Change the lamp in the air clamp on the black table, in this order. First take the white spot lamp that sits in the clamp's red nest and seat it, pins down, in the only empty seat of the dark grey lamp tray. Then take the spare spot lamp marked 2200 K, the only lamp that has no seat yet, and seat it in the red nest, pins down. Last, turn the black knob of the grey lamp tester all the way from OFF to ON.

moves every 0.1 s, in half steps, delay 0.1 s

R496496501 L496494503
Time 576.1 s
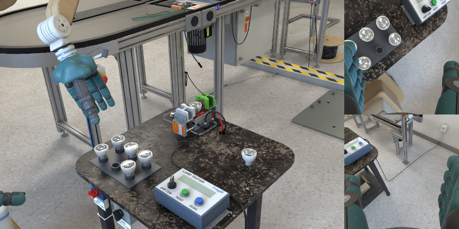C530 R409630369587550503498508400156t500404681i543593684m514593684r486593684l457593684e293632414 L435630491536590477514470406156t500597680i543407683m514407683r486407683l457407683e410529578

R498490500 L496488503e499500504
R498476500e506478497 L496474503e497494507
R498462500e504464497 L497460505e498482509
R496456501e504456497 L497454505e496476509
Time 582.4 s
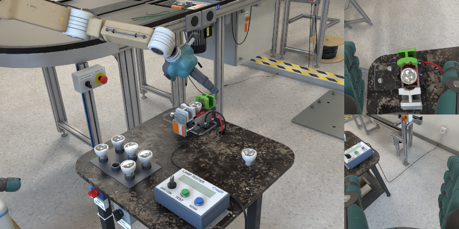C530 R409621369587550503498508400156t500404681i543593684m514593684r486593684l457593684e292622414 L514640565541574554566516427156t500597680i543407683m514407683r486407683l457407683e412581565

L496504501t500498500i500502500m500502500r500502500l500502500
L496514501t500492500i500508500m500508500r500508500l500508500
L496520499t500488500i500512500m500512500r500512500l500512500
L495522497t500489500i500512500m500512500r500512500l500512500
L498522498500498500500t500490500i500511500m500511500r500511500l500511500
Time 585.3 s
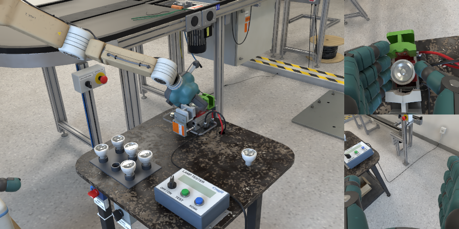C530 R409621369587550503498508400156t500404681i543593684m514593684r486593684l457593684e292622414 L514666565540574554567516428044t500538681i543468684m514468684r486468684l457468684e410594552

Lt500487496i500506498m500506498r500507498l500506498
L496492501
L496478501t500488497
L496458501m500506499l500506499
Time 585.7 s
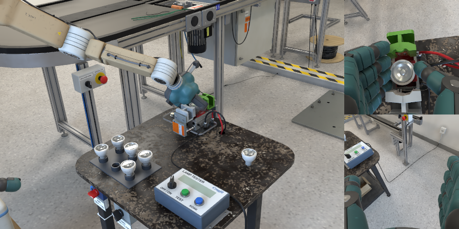C530 R409621369587550503498508400156t500404681i543593684m514593684r486593684l457593684e292622414 L514666565540574554567516428042t500537680i543469683m514469683r486469683l457469683e410594553

L491430498
L484410491498504500500
L465414474500516500500
L443432456500526500500
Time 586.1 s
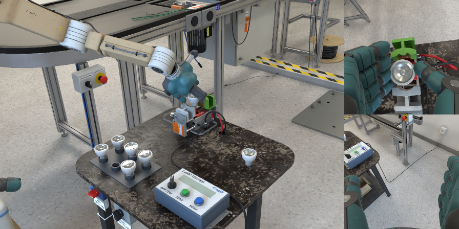C530 R409621369587550503499508400156t500404681i543593684m514593684r486593684l457593684e292622414 L513653563541574553566516427042t500537680i543469683m514469683r486469683l457469683e410589561

L426462443500532500500
L423484437500536502500
L420498434500538502500
L423498435498538500500
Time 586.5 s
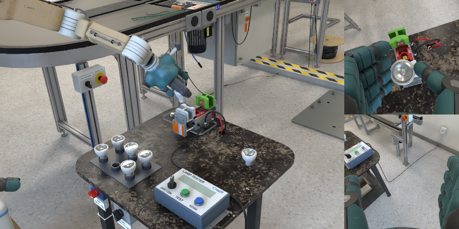C530 R408621369587550503499508400156t500404681i543593684m514593684r486593684l457593684e292622414 L499644552553573542547516413042t500537680i543469683m514469683r486469683l457469683e401582577

L423498435498538502500
L423500435498538502500
L425506435498538500500
L425514435500538500500
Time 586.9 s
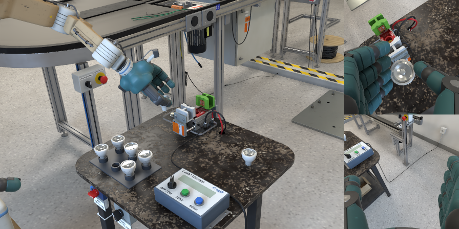C530 R409621369587550503499508400156t500404681i543593684m514593684r486593684l457593684e293622414 L485644539562574528524516404042t500537680i543469683m514469683r486469683l457469683e392580586

L424524433500538502500
L423532435498536502500
L423534435498536500500
L425530435498538500500
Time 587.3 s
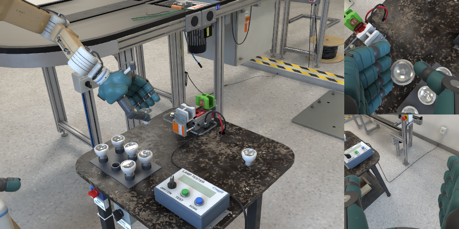C530 R409621369587550503499508400156t500404681i543593684m514593684r486593684l457593684e293622414 L467650523567574508493516402042t500537680i543469683m514469683r486469683l457469683e379590587

L423524435498538500500
L423520437500538500500
L428516440500536500500
L434512443498534500500
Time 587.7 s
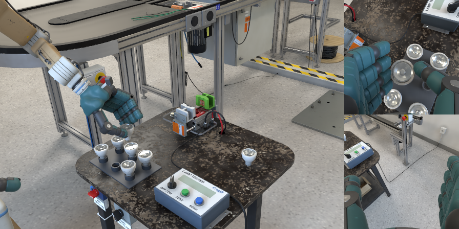C530 R409621369587550503499508400156t500404681i543593684m514593684r486593684l457593684e293622414 L451656509567574489466517408042t500537680i543469683m514469683r486469683l457469683e359602584

L451508456498526500500
L469504473498516502500
L483500487498508502500
hold
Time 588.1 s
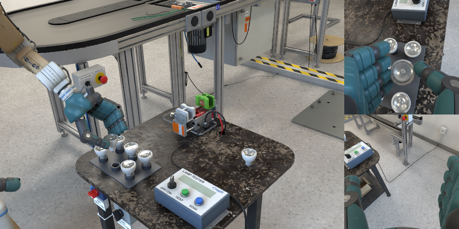C530 R409621369587550503498508400156t500404681i543593684m514593684r486593684l457593684e293622414 L440658499564573476449517416042t500537680i543469683m514469683r486469683l457469683e347607580

hold
hold
L496496501
hold
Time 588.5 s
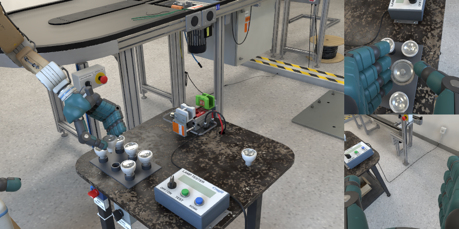C530 R409621369587550503498508400156t500404681i543593684m514593684r486593684l457593684e293622414 L439658498563574475448516416042t500537680i543469683m514469683r486469683l457469683e347607580

L496498501
hold
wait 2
L502508500500498500500
L506518501502494502500
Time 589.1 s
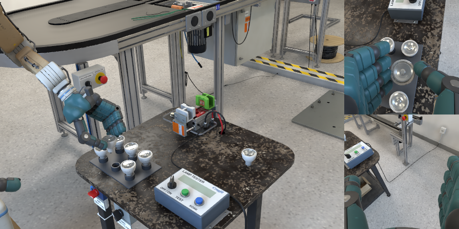C530 R409621369587550503498508400156t500404681i543593684m514593684r486593684l457593684e293622414 L439659498563574475448516416042t500537680i543469683m514469683r486469683l457469683e347607580

L506530501502492502500
L506536499502492502500
L502538500
L498536498
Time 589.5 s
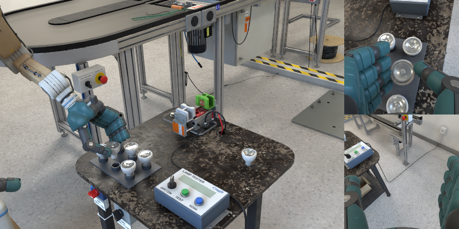C530 R409621369587550503498508400156t500404681i543593684m514593684r486593684l457593684e293622414 L441667498563575479452517414042t500537680i543469683m514469683r486469683l457469683e345612574

L496530501
L496520501
L496508499
hold
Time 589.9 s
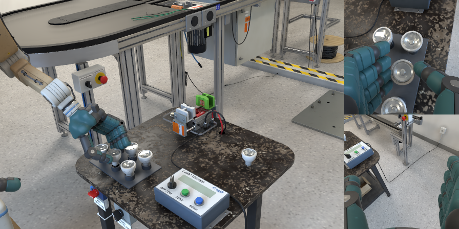C530 R409621369587550503498508400156t500404681i543593684m514593684r486593684l457593684e293622414 L441673498563575480452517414042t500537680i543469683m514469683r486469683l457469683e342615570

L498496500
L498496500
hold
hold
L500496500
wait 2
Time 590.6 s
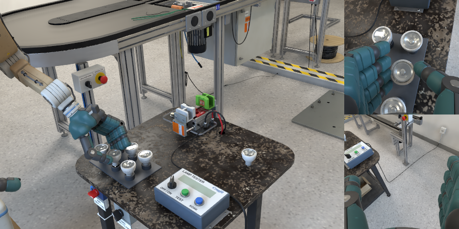C530 R409621369587550503498508400156t500404681i543593684m514593684r486593684l457593684e293622414 L441673498563575480452517414042t500537680i543469683m514469683r486469683l457469683e342615570

hold
L496496501
L496498503
L496500503
L496502501
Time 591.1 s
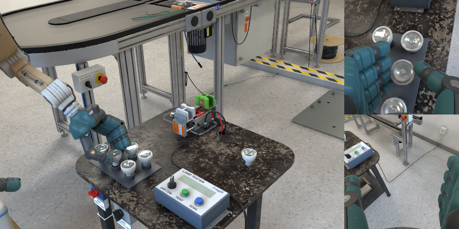C530 R409621369587550503498508400156t500404681i543593684m514593684r486593684l457593684e293622414 L441674499563575480452517414042t500537680i543469683m514469683r486469683l457469683e342615570

hold
hold
hold
L496498501
L496500503
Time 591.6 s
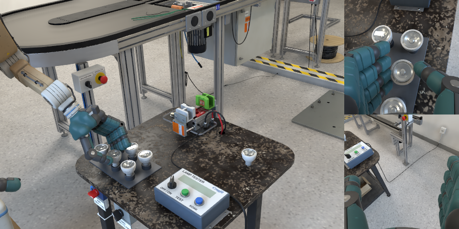C530 R409621369587550503498508400156t500404681i543593684m514593684r486593684l457593684e293622414 L441674499563575480452517414042t500537680i543469683m514469683r486469683l457469683e341615570

L496502503
L496502501
L498504500
L498504500
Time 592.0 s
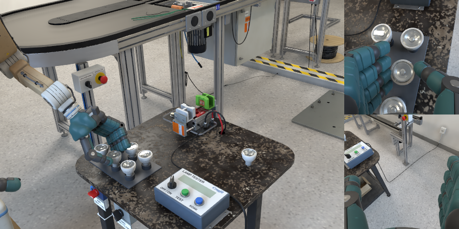C530 R409621369587550503498508400156t500404681i543593684m514593684r486593684l457593684e293622414 L441675499563575480452517414042t500537680i543469683m514469683r486469683l457469683e341615570

hold
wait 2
Lt500494499i500503499m500503499r500504499l500503499
Lt500501500i500501500m500501500r500501500l500501500
Li500499500m500499500r500499500l500499500
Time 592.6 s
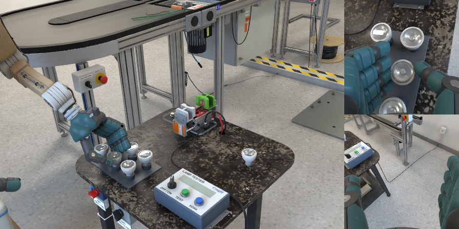C530 R409621369587550503498508400156t500404681i543593684m514593684r486593684l457593684e293622414 L441676499563575480452517414042t500537680i543469683m514469683r486469683l457469683e340615570

Lt500501500i500498500m500498500r500498500l500498500
Lt500501500i500497500m500497500r500497500l500497500
Lt500502500i500497500m500497500r500497500l500497500
Lt500504500i500496500m500496500r500495500l500496500
Lr500497500
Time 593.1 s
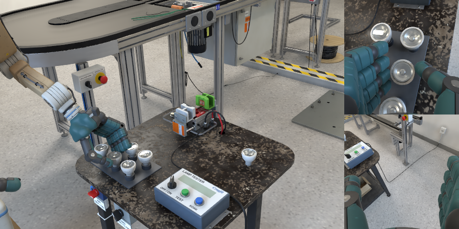C530 R409621369587550503498508400156t500404681i543593684m514593684r486593684l457593684e293622414 L441676499563575480452517414048t500540680i543466683m514466683r486466683l457466683e340615570

Lt500502500i500497500m500497500r500496500l500497500
Li500498500m500498500l500498500
L498488498
L498472498i500499500m500499500r500499500l500499500
L500446500
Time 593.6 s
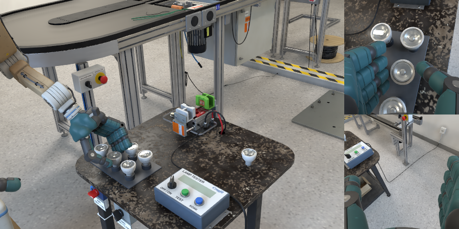C530 R409621369587550503498508400156t500404681i543593684m514593684r486593684l457593684e293622414 L441676499563575480452517414054t500542680i543462684m514462684r486462684l457462684e341615570

L506422501502498500500
L526410499
L552414496500496500500
L577428496500494500500
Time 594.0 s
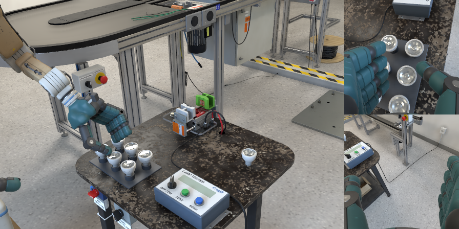C530 R409621369587550503498508400156t500404681i543593684m514593684r486593684l457593684e293622414 L443661499563575481453517413054t500542680i543462684m514462684r486462684l457462684e350610576

L591446497500494498500
L597454498500494498500
L600456500500492498500
L600456500500492498500
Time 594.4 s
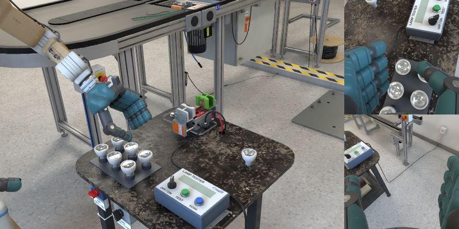C530 R409621369587550503498508400156t500404681i543593684m514593684r486593684l457593684e293622414 L463649498564575483457516411054t500542680i543462684m514462684r486462684l457462684e377600580

L600456500500492498500
L597458498500492498500
L595460498501494496500
L595458498501494496500
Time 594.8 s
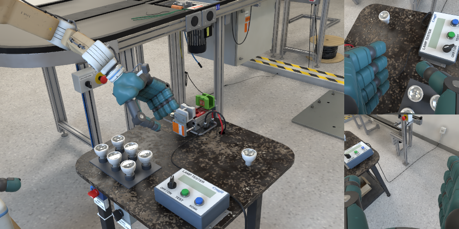C530 R409621369587550503498508400156t500404681i543593684m514593684r486593684l457593684e293622414 L483642498565575486462516409054t500542680i543462684m514462684r486462684l457462684e395592575

L598458500500492498500
L599456498500492498500
L599458496499494496500
L595460496499494496500
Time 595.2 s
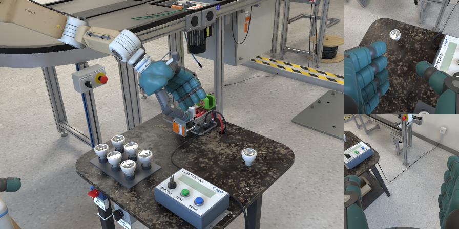C530 R409621369587550503498508400156t500404681i543593684m514593684r486593684l457593684e293622415 L508633497566574490468516407054t500542680i543462684m514462684r486462684l457462684e408588564

L597460498501492496500
L597460498502492498500
L597460496500492498500
L595462494499492496500
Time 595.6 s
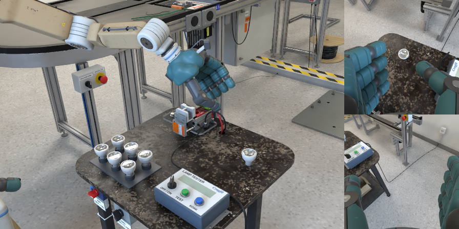C530 R409621369587550503498508400156t500404681i543593684m514593684r486593684l457593684e293622415 L531625497567574494473516405054t500542680i543462684m514462684r486462684l457462684e419585549

L589464496501494496500
L572468495501494496500
L546476495
L522486498
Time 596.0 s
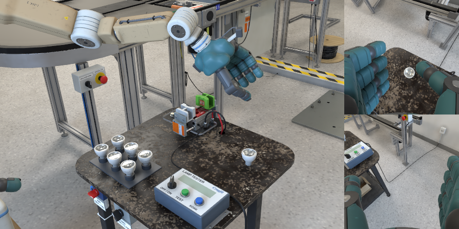C530 R409621369587550503498508400156t500404681i543593684m514593684r486593684l457593684e292623415 L549618496568574496477516404054t500542680i543462684m514462684r486462684l457462684e429576530

hold
L494498499502498498500
hold
hold
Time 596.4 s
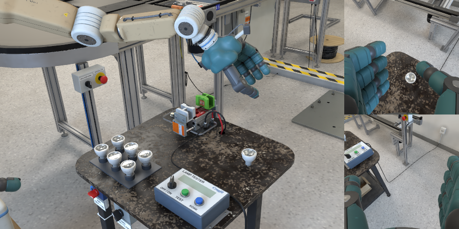C530 R409621369587550503498508400156t500404681i543593684m514593684r486593684l457593684e292623415 L555616496568573497479516404054t500542680i543462684m514462684r486462684l457462684e431574526

L496498499
L494502501
R496494501e511504492 L494506501e505504483
Re512512490 L494510501e505510483
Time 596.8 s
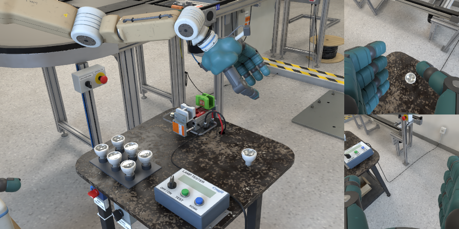C530 R409621369587550503498508400156t500404681i543593684m514593684r486593684l457593684e292623415 L555617495569573498479516404054t500542680i543462684m514462684r486462684l457462684e431574526

Re514516487 L494514501e505514483
Re514516485 L494516501e505518485
Re515520483 L494522501e505522483
Re517522481 L494528501e505526483
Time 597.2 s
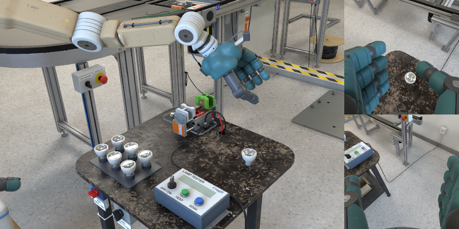C530 R409620369587550503498508400156t500404681i543593684m514593684r486593684l457593684e294626413 L555620496569573498479517404054t500542680i543462684m514462684r486462684l457462684e431578526

Re519524480 L494530501e505530483
R498494500e518526478 L494532501e505532485
Re518526476 L494534501e505534485
Re518526476 L494536501e505534483
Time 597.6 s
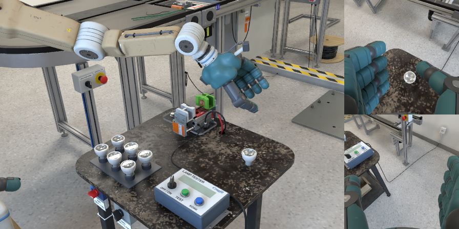C530 R409620369587550503498508400156t500404681i543593684m514593684r486593684l457593684e296632410 L555629496569573498479517404054t500542680i543462684m514462684r486462684l457462684e431586526

Re518526476 L496538501e505536483
Re520526474 L496538501e505536483
Re520526474 L494538501e505538485
Re519524472 L494536501e505538485
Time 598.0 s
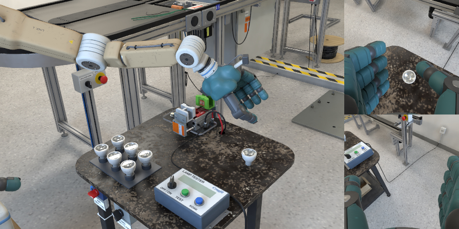C530 R409620369587550503498508400156t500404681i543593684m514593684r486593684l457593684e299639405 L555639496569573498479517404054t500542680i543462684m514462684r486462684l457462684e431595526

Re520524474 L494536501e505536485
Re520522474 L494532501e505536485
R496498501e520522474 L494530501e506536487
Re518520474 L496526501e506534487
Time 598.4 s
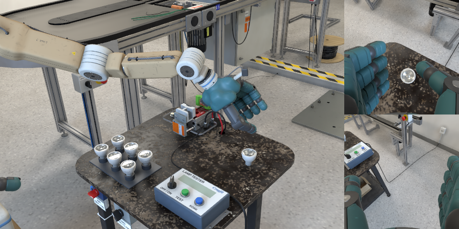C530 R409620369587550503498508400156t500404681i543593684m514593684r486593684l457593684e301645400 L554648496568573498479517404054t500542680i543462684m514462684r486462684l457462684e431605527

Re516516477 L496524501e505528485
Re515512483 L496518501e505522485
Re512508488 L496514501e505516485
R498500498 L494510501e505512485
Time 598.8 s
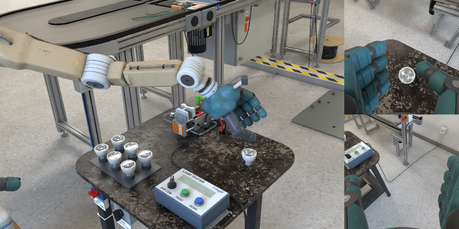C530 R409620369587550503498508400156t500404681i543593684m514593684r486593684l457593684e304649395 L555654496569573498479517404054t500542680i543462684m514462684r486462684l457462684e431612527

L494504501e505506485
L496500501
hold
R496498501 L494496501
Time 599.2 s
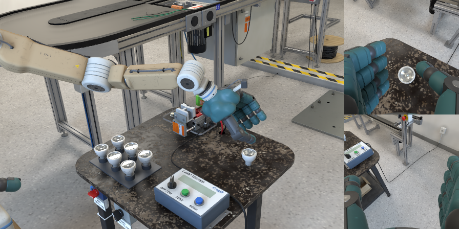C530 R409620369587550503498508400156t500404681i543593684m514593684r486593684l457593684e305650393 L555656496569573498479517404054t500542680i543462684m514462684r486462684l457462684e431615527

hold
hold
L496496501i500499500m500499500r500499500l500499500
L496508501t500504500i500496500m500496500r500496500l500496500
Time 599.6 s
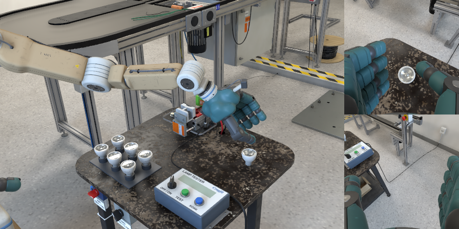C530 R409621369587550503498508400156t500404681i543593684m514593684r486593684l457593684e305650393 L555657496569573498479517404054t500542680i543462684m514462684r486462684l457462684e431615527

L496522503500502500500
L497540505
L497548505
L494550501
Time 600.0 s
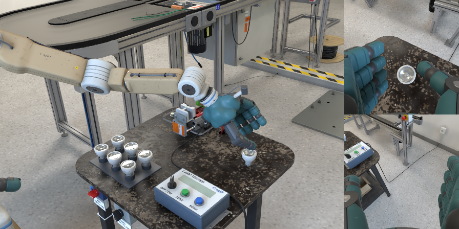C530 R409621369587550503498508400156t500404681i543593684m514593684r486593684l457593684e305650393 L555664496568573497478516404061t500545680i543458683m514458683r486458683l457458683e431616526

L494544501500500498500
L494536501
L494530501
L494522501
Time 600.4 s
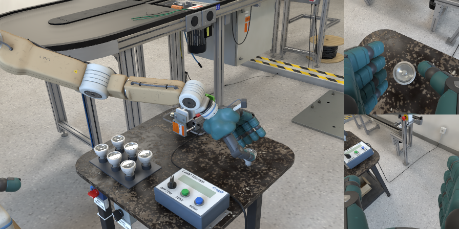C530 R409621369587550503498508400156t500404681i543593684m514593684r486593684l457593684e305650393 L555674496569573497478516404061t500545680i543458683m514458683r486458683l457458683e430619523

L494516501
L494506499
hold
hold
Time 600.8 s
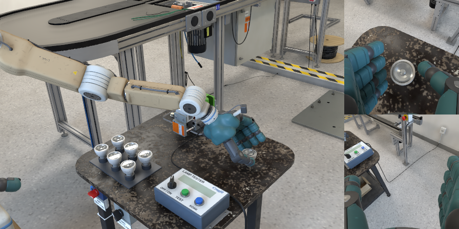C530 R409621369587550503498508400156t500404681i543593684m514593684r486593684l457593684e305650393 L555678496569573497478516404061t500545680i543458683m514458683r486458683l457458683e430619521

hold
Lt500498500i500503500m500503500r500503500l500503500
Lt500492500i500508500m500508500r500508500l500508500
Lt500488500i500512500m500512500r500512500l500512500
Lt500488500i500511500m500511500r500511500l500511500
Lt500498500i500501500m500501500r500501500l500501500
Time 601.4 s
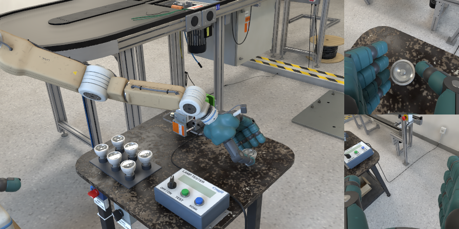C530 R409621369587550503498508400156t500404681i543593684m514593684r486593684l457593684e305650393 L555678496569573497478516404047t500539680i543466684m514466684r486466684l457466684e430619521

Lt500496499i500500499m500500499r500500499l500500499
L492494501t500491498i500502499m500502499r500502499l500502499
Lt500488497i500504499m500504499r500505499l500504499
R496496501 Li500504499m500504499l500504499
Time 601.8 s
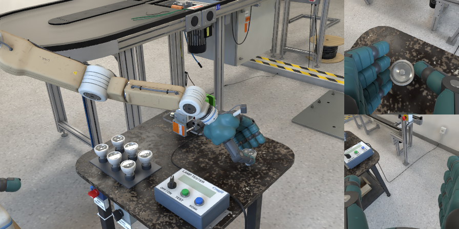C530 R409621369587550503498508400156t500404681i543593684m514593684r486593684l457593684e305650393 L555678496569573497478516404044t500537680i543467683m514467683r486467683l457467683e430620521

Lt500489497i500506499m500506499r500506499l500506499
L494490501r500507499
L494476501
L494458503r500506499
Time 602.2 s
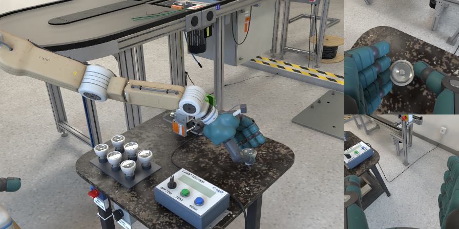C530 R409621369587550503498508400156t500404681i543593684m514593684r486593684l457593684e305650393 L555677496569573497478516404042t500536680i543468683m514468683r486468683l457468683e430620522

L490432510500496500500
L481412520500492500500
L471408542500484500500
L460420560500476500500
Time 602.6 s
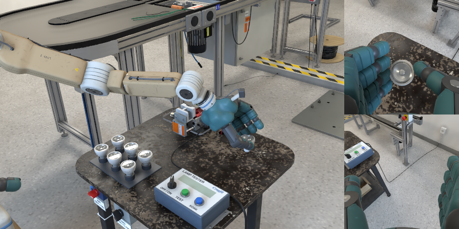C530 R409621369587550503499508400156t500404681i543593684m514593684r486593684l457593684e305650393 L554665498569572499481517403042t500536680i543468683m514468683r486468683l457468683e429618528

L454432572500470500500
L451438576498468502500
L450444581498466502500
L447452583500466500500
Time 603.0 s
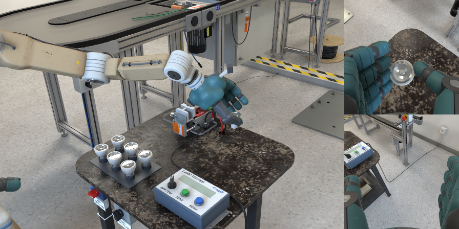C530 R409621369587550503499508400156t500404681i543593684m514593684r486593684l457593684e305650393 L545650512568572513501516401042t500536680i543468683m514468683r486468683l457468683e427615543

L445470588500464502500
L444488590500462502500
L444500592500460502500
L442506592500460502500
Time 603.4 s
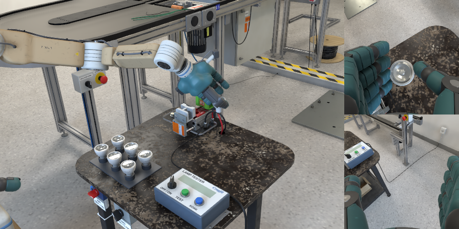C530 R409621369587550503499508400156t500404681i543593684m514593684r486593684l457593684e305650393 L532645533561572532531516406042t500536680i543468683m514468683r486468683l457468683e424609557

L444512592500462502500
L444518594502462502500
L447522587500464500500
L452520578500468500500
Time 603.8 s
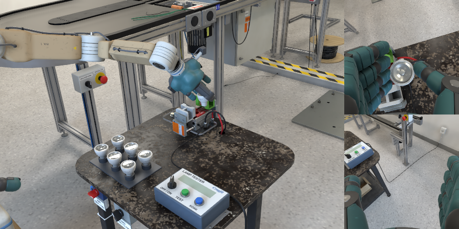C530 R409620369587550503499508400156t500404681i543593684m514593684r486593684l457593684e305650393 L521648553550572548555516418042t500536680i543468683m514468683r486468683l457468683e419604567

L462514560500476502500
L475508539500484502500
L487500519
L493496505502496500500
